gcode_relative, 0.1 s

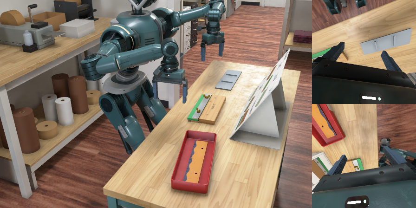R 409 -375 152, 1 -1 -100, -99 -16 -1, 110. L 384 128 163, 0 0 -100, 42 91 0, 110. Base. Camera 991 -1452 760, -46 76 -46, 86 50 -3

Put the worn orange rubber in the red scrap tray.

T1 G91 G1 X-0.4 Y0.1 Z-0.2
